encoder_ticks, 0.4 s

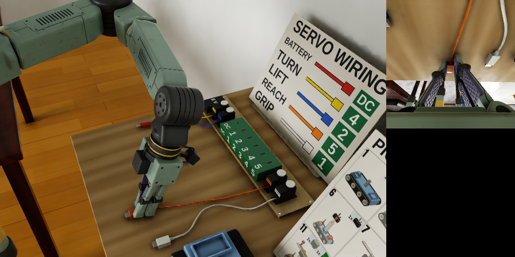R joints 7 92 94 119 70 84 -92, 320 -343 24, -30 19 -94, -53 -85 0, 15. Torso joints 617. Base. Camera -51 -705 678, 63 41 -66, 54 -84 0
2130,3093,3121,3407,2842,3004,997,15,617,0,0,2048

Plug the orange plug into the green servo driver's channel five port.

2155,3148,3054,3310,2793,3090,1108,0,617,0,0,2048
